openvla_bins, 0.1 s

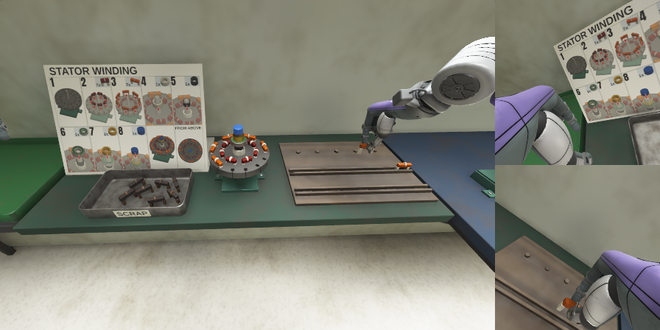R 305 -55 479, 0 75 66, -2 -66 75, 0, tips 15 36 124, 17 57 125, 7 44 66, -10 40 58. L -434 -43 326, 0 75 66, 46 58 -67, 21, tips 15 -22 124, 15 -71 125, 6 -43 74, -10 -40 66. Base. Head -3 41. Camera 386, 0 -75 -66

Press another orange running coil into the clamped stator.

107 129 122 128 128 128 1 128 128 128 128 128 128 128 128 128 128 128 128 128 128 128 128 128 128 54 128 128 128 128 128 128 128 128 128 128 128 128 128 128 128 128 128
